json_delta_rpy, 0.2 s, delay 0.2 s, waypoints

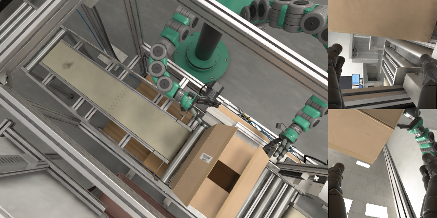R 686 363 302, -14 99 1, -87 -12 -48, 126, tips 0 -75 146, 12 74 147, -12 74 147. L 596 714 144, 97 -8 -23, -24 -10 -97, 126, tips 0 75 145, 12 -74 147, -12 -74 147. Camera 947 303 1208, -16 -12 -98, -66 76 1

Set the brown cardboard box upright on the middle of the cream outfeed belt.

{"right": {"position": {"x": 48.3, "y": -9.5, "z": -32.7}, "rotation": {"roll": -14.4, "pitch": -6.2, "yaw": -9.3}, "thumb": {"thumb_x": 0.0, "thumb_y": 0.1, "thumb_z": 0.1}, "index": {"index_x": 0.0, "index_y": -0.1, "index_z": 0.1}, "middle": {"middle_x": 0.0, "middle_y": -0.1, "middle_z": 0.1}}, "left": {"position": {"x": 0.2, "y": 0.0, "z": 0.0}, "thumb": {"thumb_x": 0.0, "thumb_y": 0.1, "thumb_z": 0.0}, "index": {"index_x": 0.0, "index_y": -0.1, "index_z": -0.1}, "middle": {"middle_x": 0.0, "middle_y": -0.1, "middle_z": -0.1}}}
